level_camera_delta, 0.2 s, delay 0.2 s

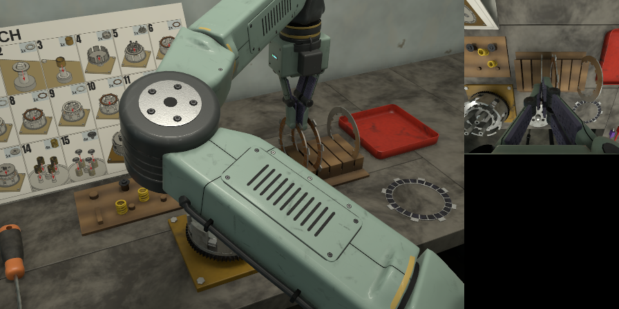R 98 414 706, 0 100 0, 93 0 37, 1. Base. Camera 538, -1 57 82, 100 3 0

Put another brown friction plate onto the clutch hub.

R499484499500500500499 B500500500
